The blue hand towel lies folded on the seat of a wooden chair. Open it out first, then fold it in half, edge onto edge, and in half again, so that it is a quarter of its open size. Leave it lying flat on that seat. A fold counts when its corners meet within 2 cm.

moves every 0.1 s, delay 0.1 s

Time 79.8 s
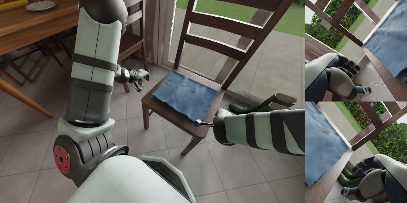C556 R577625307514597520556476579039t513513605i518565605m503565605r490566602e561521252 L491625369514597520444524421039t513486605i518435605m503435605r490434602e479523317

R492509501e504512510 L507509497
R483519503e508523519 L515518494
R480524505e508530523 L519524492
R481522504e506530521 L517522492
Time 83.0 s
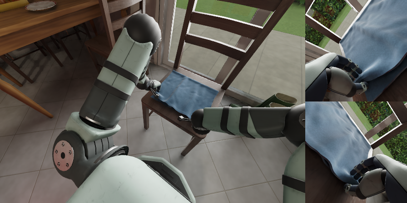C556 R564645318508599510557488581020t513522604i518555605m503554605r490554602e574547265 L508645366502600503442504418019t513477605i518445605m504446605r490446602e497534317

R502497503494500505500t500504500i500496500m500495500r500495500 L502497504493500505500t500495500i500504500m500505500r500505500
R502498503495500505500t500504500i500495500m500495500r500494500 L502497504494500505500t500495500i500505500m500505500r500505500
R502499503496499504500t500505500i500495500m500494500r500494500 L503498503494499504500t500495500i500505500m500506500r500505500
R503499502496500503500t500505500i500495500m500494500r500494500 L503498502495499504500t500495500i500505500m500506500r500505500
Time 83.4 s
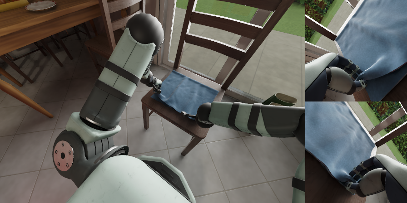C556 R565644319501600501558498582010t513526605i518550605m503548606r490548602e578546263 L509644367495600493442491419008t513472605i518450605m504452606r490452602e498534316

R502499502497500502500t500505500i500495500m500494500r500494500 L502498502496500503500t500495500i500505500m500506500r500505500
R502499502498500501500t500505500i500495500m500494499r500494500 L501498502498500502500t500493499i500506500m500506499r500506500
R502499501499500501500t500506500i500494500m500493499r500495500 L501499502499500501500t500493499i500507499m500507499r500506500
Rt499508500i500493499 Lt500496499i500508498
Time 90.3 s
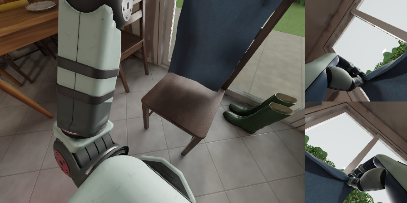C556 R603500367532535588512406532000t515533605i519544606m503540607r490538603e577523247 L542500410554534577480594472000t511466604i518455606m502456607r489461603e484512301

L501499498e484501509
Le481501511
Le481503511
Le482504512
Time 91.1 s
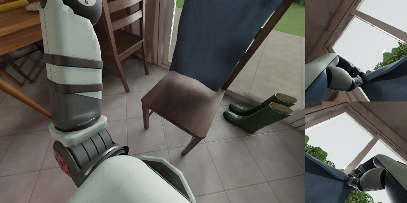C556 R603500367532535588512406532000t515533605i519544606m503540607r490538603e577523247 L542500410554534577481594472000t511466604i518455606m502456607r489461603e470514308

Le488511514
L501498497e489512514
L501498497500501501500e490512514
L500498498e491513514
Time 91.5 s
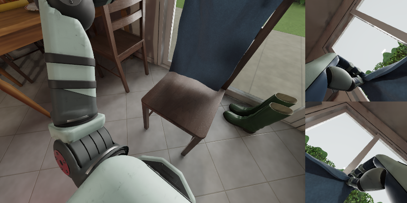C556 R603500367532535588512406532000t515533605i519544606m503540607r490538603e577523247 L542500410554534577481594472000t511466604i518455606m502456607r489461603e464518313

L500498498e493514514
Le494515513
L500498498e496515513
Le497515513
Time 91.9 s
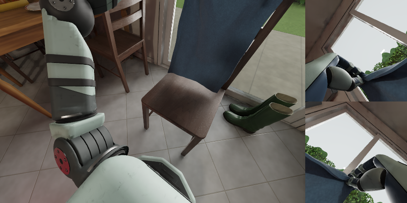C556 R603500367532535588512406532000t515533605i519544606m503540607r490538603e577523247 L542500410554535577480594472000t511466604i518455606m502456607r489461603e459525320

L500498497e498516512
L501498497501501499500e499516512
Le501516511
R499506497499500500500 L499505497499500501500
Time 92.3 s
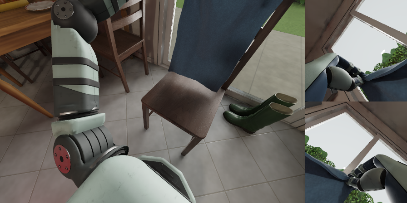C556 R603500367532535588512406532000t515533605i519544606m503540607r490538603e577523247 L542500410555534577480594472000t511466604i518455606m502456607r489461603e458531325

R497516494498501501500 L496516494497500503500e490510505
R492522488496502502500 L493521487496501504500
R487524482494502502500 L488524482494501505500
R484521476493501502500 L484520476493501505500
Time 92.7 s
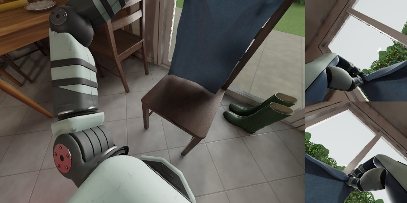C556 R600507364533539586514408537000t515533605i519544606m503540607r490538603e578520243 L539508407553541574476591467000t511466604i518455606m502456607r489461603e453533326

R482518473493501503500 L482517473493501505500
R480517472493502503500 L481517472493502506500
R480517471492502503500e500488480 L480517472492501507500
R479519470491502504500e500490480 L479519470491501507500
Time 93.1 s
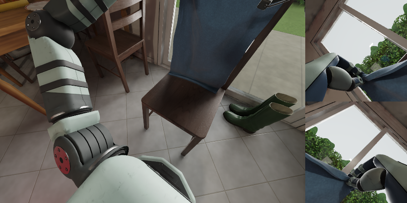C556 R592516353534549580519413545000t515533605i519544606m503540607r490538603e579513233 L532516396551553568468585458000t511466604i518455606m502456607r489461603e440535323

R478523468489503505500 L478522468489502509500
R477526467488503505500 L476526468487502510500
R477525467488503506500 L477526468487502511500
R477527467487504506500 L478527468487502511500
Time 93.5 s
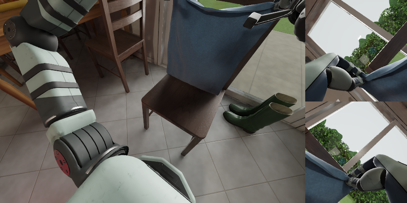C556 R583527339532563570526423558000t515532605i519544606m503540607r490538603e577509224 L522527382545569556457572446000t511467604i518455606m502456607r489461603e430536319

R478528468487504506500e492493491 L478527468487502511500
R478529468487504506500e499498496 L477529469486501512500
R478531467487504507500e501500498 L478531468486501512500
R478533467487504507500e501501501 L478532468487502512500
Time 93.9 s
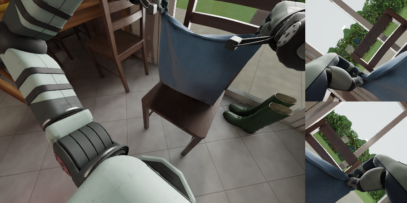C556 R573540325529578555537437569000t515532605i519544606m503540606r490538603e575506220 L512540368534585540445552435000t511467604i518455606m502456607r489461603e424537316

R477533468488503506500e498500502 L477533469488502512500
R478534469488503507500e494498501 L478534470487502512500
R478535469487503507500e489495499 L480536470487502512500
R479537470487503508500e489496500 L481537471487502512500
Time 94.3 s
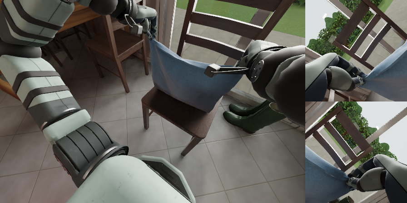C556 R562557309522590537547457577000t514532605i518544606m503540606r490538603e573505219 L501558352517597519435526429000t511467604i518456606m502457607r489461603e419540314

R481537472487503508500e494499503 L481537473486501513500
R483538474487502508500e499502507 L483537475486501513500
R484538476487502509500 L485537477487501513500
R484538478487502509500 L486538479487501513500
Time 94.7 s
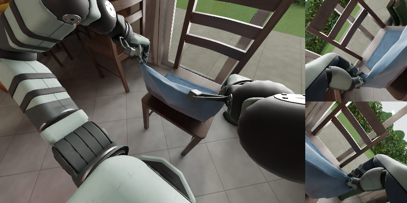C556 R555572299513597521553475581000t514532605i518544606m503540606r490538603e571505221 L494572342502600502431502428000t511467604i518456606m502457607r489462603e416541312

R485537479487501508500 L486539479486501513500
R486537479488501508500 L486538480486501513500
R486537479488501509500 L487537480487501514500
R487537480487501509500 L488537480487500514500
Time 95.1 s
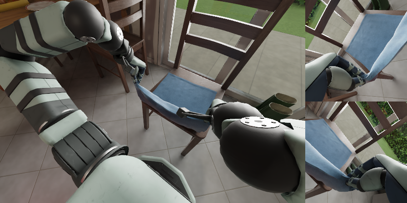C556 R548589289501600502556498583000t514532605i518544606m503540606r490538603e572507226 L487589332482597482432474431000t511467604i518456606m502457607r489462603e416540312

R487536481487501509500e509514522 L488536481487500513500
R486535480487501508500e509515523 L487536481487501513500
R486534479488500508500 L487534480487501513500e512494506
R486533479488500508500 L487533479487500513500e515491506
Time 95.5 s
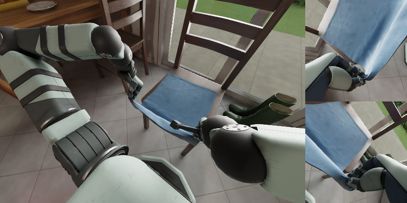C556 R540606279487597481556523580000t514532605i518544606m503540606r490538603e576514237 L480606322461584462440445441000t511467605i518456606m502457607r489462603e422538315

R487532479488500509500 L487532479487500513500e518490507
R486531479487500509500 L487532480487500513500e522493511
R486530479487500509500 L487531480487499513500e524499515
R486529480488500508500 L486530479487500513500e527500516
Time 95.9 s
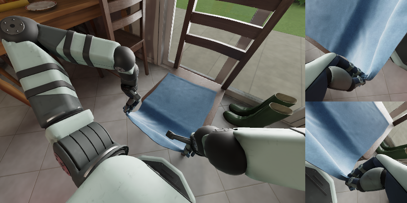C556 R533620269474589463552545573000t515532605i518544606m503540606r490538603e579523246 L473620312446565447454424454000t511467605i518456606m502457607r489462603e431536320

R486529480488500508500 L486530479487500512500e531500515
R486529479488500509500 L487529479487500513500
R487528479488500509500 L487529479487500513500
R490520484491500507500 L490521484491500509500
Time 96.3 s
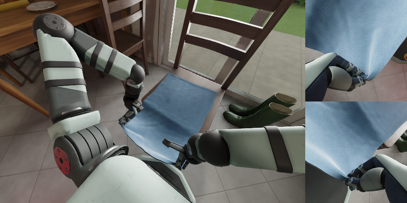C556 R527632260464577448545564563000t515532605i518544606m503539606r490538603e582534255 L466633303435542436470409471000t511467605i518456606m502457607r489462603e445539328

R495508493 L495509493
R499501497 L499501498500500501500
L500499499
hold
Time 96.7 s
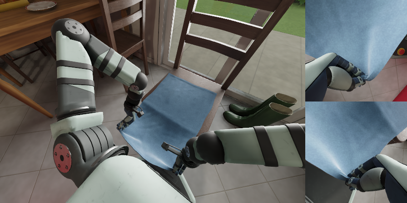C556 R526634258462574445543567561000t515532605i518544606m503539606r490538603e583537256 L465635301434537435474407474000t511467605i518456606m502457607r489462603e448541329

hold
R500500500
R500500501 L501499500
hold
L500499500
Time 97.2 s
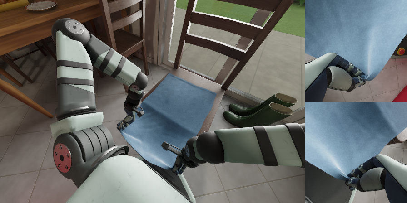C556 R526635258462574445543567561000t515532605i518544606m503539606r490538603e582537256 L465635301434538435474407473000t511467605i518456606m502457607r489462603e448541329

hold
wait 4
R505478506504500498500 L504479505504499495500
R510456512507500495500 L509458512509498491500
R512448515509500493500 L511450515512498489500e465477472
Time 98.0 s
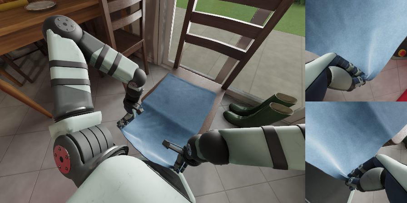C556 R527628260463577448544563563000t515532605i518544606m503539606r490538603e582534253 L466629303437543436469410469000t511467605i518456606m502457607r489462603e445538327

R513451518510500493500 L513453518512498489500
R516454522510500493500e499474469 L515456522512498489500
R518458524510500493500 L517459524512498489500
R520463528510500493500 L519464526513499488500
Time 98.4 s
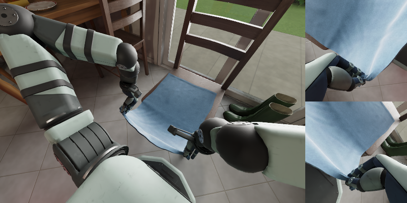C556 R534608270472588461551548571000t515532605i518544606m503540606r490538603e582519239 L473610313448564444456424453000t511467604i518456606m502457607r489462603e431530315

R522468531511500492500 L520468529514499488500
R523472534511500492500 L521472532513498488500
R525474536511500493500 L523474535513498488500
R526477538511500493500 L524476537513499488500
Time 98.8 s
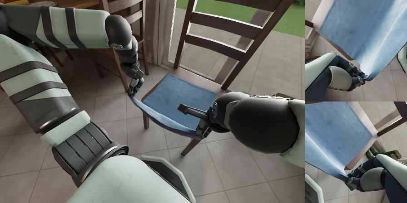C556 R544595285482595475555530578000t515532605i518544606m503540606r490538603e579513232 L483597328463582457445443438000t511466604i518456606m502457607r489462603e428526310

R527480539511500493500e496500504 L524478538514499488500
R527484540511500492500e496502509 L524483539514498488500
R528488541511500492500e496504511 L525487539514498488500e504506509
R528494541511500492500 L525493539514498488500e503514515
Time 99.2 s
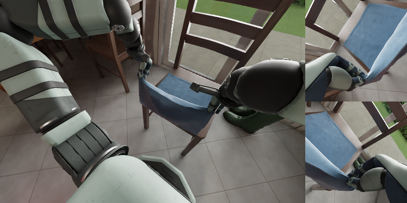C556 R558587305495600492557509581000t515533605i519544606m503540606r490538603e576512234 L495589348481596477439471427000t511466604i518456606m502456607r489462603e430526311

R527501540511500492500 L524499538515499488500e501520519
R526510539512500492500 L523509538515499488500e500524520
R526518537512500492500 L523517537515498488500e500523518
R525526536511500493500 L522524535515498489500e502522516
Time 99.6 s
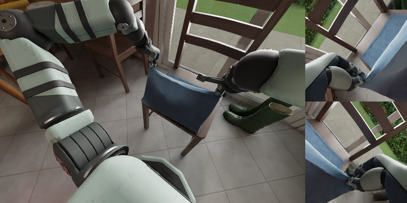C556 R568589321505600506557492582000t515533605i519544606m503540606r490538603e576516239 L504592363496600495438494422000t511466604i518456606m502456607r489462603e430532317

R523531535511500493500 L522527534514499489500
R522534533510500494500 L522531533513499490500
R522535532509500494500 L521533531512499490500
R521536531509500495500 L521533529511499491500
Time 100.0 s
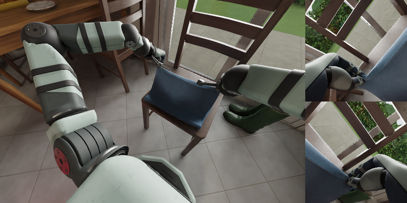C556 R579602337515597520556475579000t515533605i519545606m503540606r490538603e577525250 L514604379511598515441519421000t511466604i518455606m502456608r489462603e432541323

R519537529508500496500 L520533527510499492500
R519538526507500496500 L520534524509499493500
R517539524506500496500 L518536522508499494500
R516541522505500497500 L517538520506500495500
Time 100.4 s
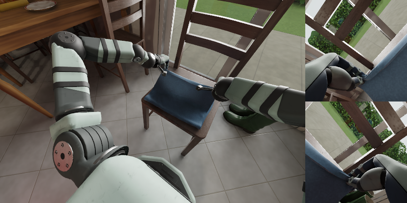C556 R588618350522593530553463576000t515533605i519545606m503540607r490538603e577540260 L522619391520594529446535424000t511465604i518455606m502456608r489462603e439549330

R515541520504500498500 L516538519504500496500
R512536517 L514534516503500497500
R509531513 L511529512
R508526510501500500500 L509526510
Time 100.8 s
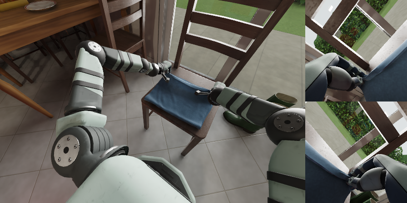C556 R594635358524591534552458574000t515533605i519545606m503540607r490538603e575557267 L528634400524591534448542426000t511465604i518455606m502456608r489462603e451558335

R506523508 L508523508
R504514504 L504514504
hold
L500498499
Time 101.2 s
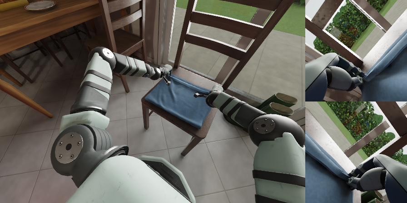C556 R596643361525591534552458574000t515533605i519545606m503540607r490538603e574567270 L530643403524591534448542426000t511465604i518455606m502456608r489462603e458565337

hold
hold
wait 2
R500498500t504538477i496474486m502487492 L500497499t507465479i497524487m503515491
R500497500t501524488i498486494m501497496r499507501 L501496500t505479489i498513494m502505495r499493501
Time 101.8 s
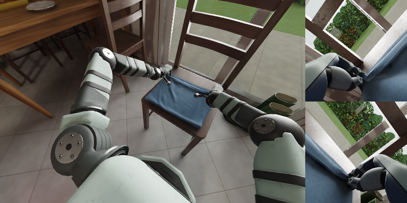C556 R596643361524591534552458574000t515533605i519545606m503540607r490538603e574567270 L530642403524591535448542426000t511465604i518455606m502456608r489462603e458565337

R500496500t499499498i499506500m500512499r498520502 L501496500t502503499i499495499m501490499r498481502
R501495500t498484500i499511499m500519499r499523501 L501496500t502517501i500485499m501486498r499480501
R501495500t497481499i499517498m500516499r500516499 L500495500t503520501i501485499m501487499r500481500
R501496499t498481499i498516497m501514499r502508498 L500495500t503519500i501485498m501489498r502492498
